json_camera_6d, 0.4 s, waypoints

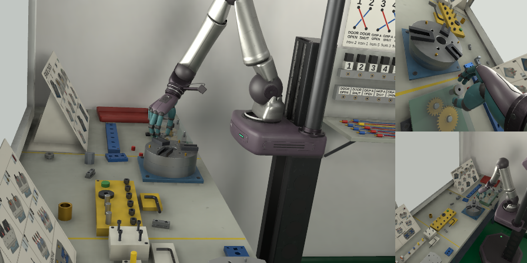R -124 6 1809, -13 95 30, -58 18 -80, 44, tips 15 17 124, 23 76 125, 6 76 125, -10 40 66, -21 39 60. Base. Camera 631, 11 -95 -30
{"arm": {"position": [-0.124, 0.006, 1.809], "rotation": [0.808, 0.274, -0.522, -0.576, 0.178, -0.798], "gripper": 0.044, "thumb": [0.015, 0.017, 0.124], "index": [0.023, 0.076, 0.125], "middle": [0.006, 0.076, 0.125], "ring": [-0.010, 0.040, 0.066], "little": [-0.021, 0.039, 0.060]}, "base": [0.000, 0.000, 0.000]}

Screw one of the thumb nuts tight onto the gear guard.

{"arm": {"position": [-0.124, 0.006, 1.812], "rotation": [0.946, 0.013, 0.324, 0.302, 0.322, -0.897], "gripper": 0.044, "thumb": [0.015, 0.017, 0.124], "index": [0.023, 0.076, 0.125], "middle": [0.006, 0.076, 0.125], "ring": [-0.010, 0.040, 0.065], "little": [-0.021, 0.039, 0.060]}, "base": [-0.001, 0.000, 0.000]}
